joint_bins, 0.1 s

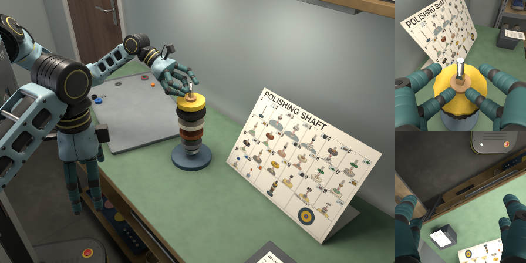R joints 49 82 -21 127 -77 115 135, 339 -333 353, 0 0 -100, 0 100 0, 112, tips 19 -66 131, 19 66 131, -19 66 131, -19 -66 131. L joints 29 18 -15 105 47 -69 74, 607 94 287, 64 -58 -50, -67 -74 0, 49, tips 19 32 131, 19 -32 131, -19 -14 126, -19 15 126. Torso joints 743. Base. Camera 452 -817 812, 16 78 -60, 98 -20 0

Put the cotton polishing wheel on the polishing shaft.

128 128 128 128 128 128 128 255 128 128 128 128 128 128 128 128 128 128 128 128 122 135 135 140 129 118 136 112 128 128 128 128 128 128 128 119 131 128 138 131 128 128 128 128
